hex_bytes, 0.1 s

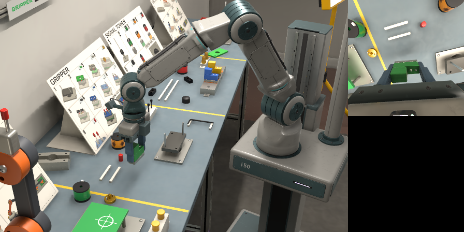R -117 797 1147, 0 100 -1, 44 1 90, 60. Base. Camera 899, 0 50 86, 100 0 0

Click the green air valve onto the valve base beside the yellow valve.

8D58BD7E17F48169CD8CC800800800
